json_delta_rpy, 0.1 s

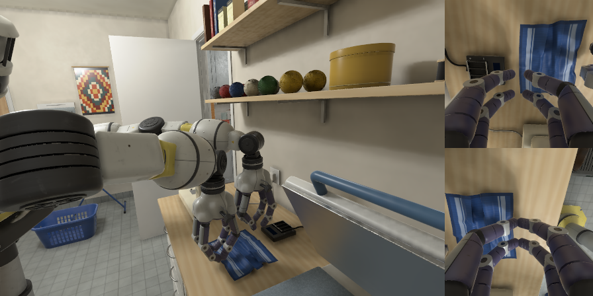R 753 -60 57, -2 -1 -100, -94 -35 2, 0, tips 30 -12 231, 29 7 232, -29 8 231, -29 -11 232. L 933 66 85, 1 0 -100, -96 -28 -1, 20, tips 29 25 234, 29 -22 234, -29 -23 234, -29 22 235. Camera 713 -764 592, 12 97 -21, 99 -13 -6

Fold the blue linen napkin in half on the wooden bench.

{"right": {"position": {"x": 0.0, "y": 0.1, "z": 0.0}, "thumb": {"thumb_x": 0.0, "thumb_y": -5.4, "thumb_z": 2.7}, "index": {"index_x": 0.0, "index_y": 6.8, "index_z": 4.9}, "middle": {"middle_x": 0.0, "middle_y": 7.1, "middle_z": 5.0}, "ring": {"ring_x": 0.0, "ring_y": -6.7, "ring_z": 4.2}}, "left": {"position": {"x": 2.4, "y": -6.6, "z": -3.4}, "grip": 0.06, "thumb": {"thumb_x": 0.0, "thumb_y": -1.3, "thumb_z": 0.0}, "index": {"index_x": 0.0, "index_y": 1.5, "index_z": 0.0}, "middle": {"middle_x": 0.0, "middle_y": 1.5, "middle_z": 0.0}, "ring": {"ring_x": 0.0, "ring_y": -1.5, "ring_z": 0.0}}}
